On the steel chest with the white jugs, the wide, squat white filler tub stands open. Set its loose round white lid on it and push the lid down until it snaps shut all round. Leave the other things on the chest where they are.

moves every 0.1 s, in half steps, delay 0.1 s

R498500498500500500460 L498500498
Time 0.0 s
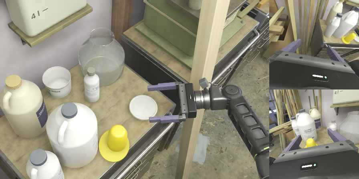C556 R535709376403523500499495600110e610681293 L464712232456557569583497556110e569649153

R502504500494504501460
R506512505485508504460
R510522505477512508460 L498500500
R513530506473514511460
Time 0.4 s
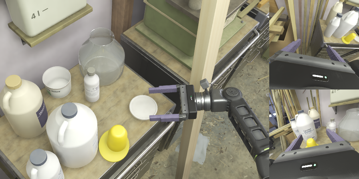C556 R536711377402521502503503600095e611681293 L464712232456557569583497556110e569649153

R517532508471516511460
R517532508469516511460
R519534508469516511460
R519536508469516511465
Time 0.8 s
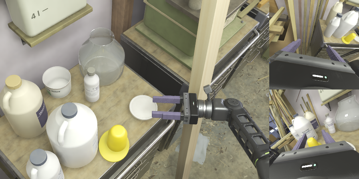C556 R541719379401513510513526596059e612684292 L464711232456557569583497556110e569649153

R519534508469516511500
R521536508469516509500
R521536508469516509500
R521536508471516509500
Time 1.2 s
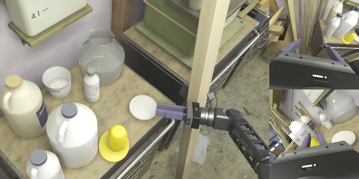C556 R546727381402509519521550584028e613686291 L464711232456557569583497556110e569649153

R521536508471516511500
R519536508469516511500e507514493
R519534508469516511500
R519534510469516509500
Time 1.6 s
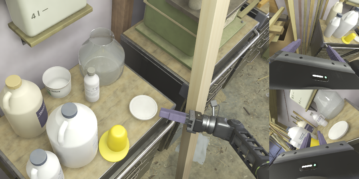C556 R550735383405506529525570567028e614688290 L464711232456557569583497556110e569649153

R517534510469516509500
R515534508469518509500
R515532508469518511500
R513530509469516511500
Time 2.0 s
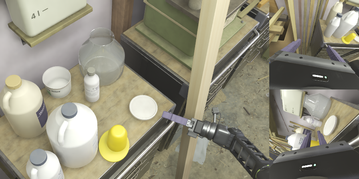C556 R555742385409507540526585545028e614689289 L464711232456557569583497556110e569649153

R509530509471516511500
R509530509471516509500
R507528509469516509500
R503526508469516511500
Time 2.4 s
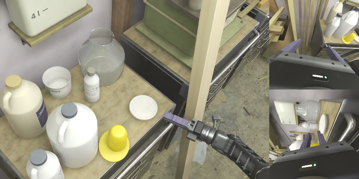C556 R558750388414511549522596517028e614688290 L464711232456557569583497556110e569649153

R499522508471516511500
R497518508473514509500
R497514506477512506500
R496510504483508504500
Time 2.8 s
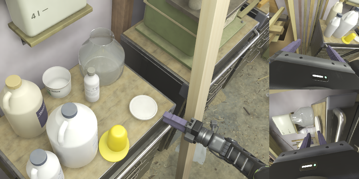C556 R558754389418515555516599497028e613686291 L464711232456557569583497556110e569649153

R496506502490506503500
hold
hold
R498498500500500500500
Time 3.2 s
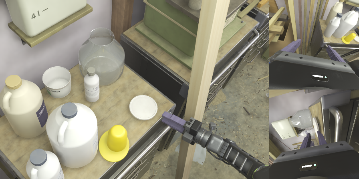C556 R557755390420517557514599490028e612684291 L464711232456557569583497556110e569649153

hold
R496502502
R487512509
R476522517
R474522519
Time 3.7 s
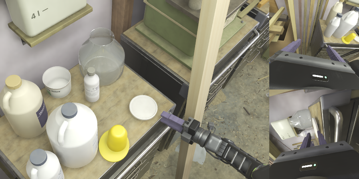C556 R555758392420517557514599490028e613687293 L464711232456557569583497556110e569649153

R476516517
R478510514
R479504512
R481500510
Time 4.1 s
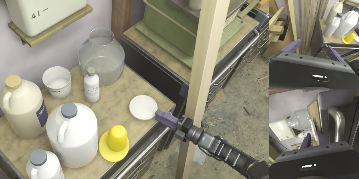C556 R550760395420517557514599490028e614690297 L464711232456557569583497556110e569649153

R483500510
hold
hold
R496502500500500500472
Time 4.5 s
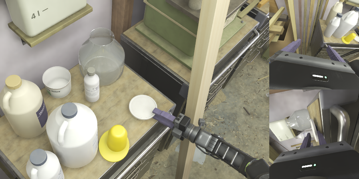C556 R549760397420517557514599490028e614691298 L464711232456557569583497556110e569649153

hold
hold
hold
hold
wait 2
